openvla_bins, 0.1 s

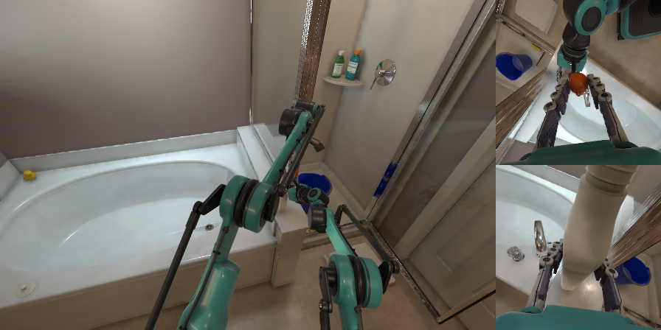R 159 110 1115, -46 -8 88, 85 -34 41, 48. L 188 17 913, 0 77 64, -49 56 -67, 37. Camera 1597, 0 -77 -64

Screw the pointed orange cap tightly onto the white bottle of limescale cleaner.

130 130 123 128 128 128 84 128 128 128 129 111 114 60
